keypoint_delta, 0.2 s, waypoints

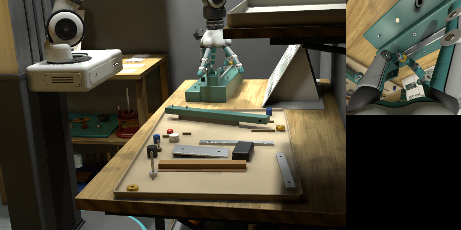R 135 342 1654, 0 100 0, 96 -1 -27, 80, tips 0 -14 147, 110 -36 131, 8 10 146, -68 95 129, -112 -36 130. Base. Camera 438, -2 29 96, 100 6 0

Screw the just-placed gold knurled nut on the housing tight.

R499504500517500542481500457t500501501i501500501m502506504r500500500l499500499 B500500500
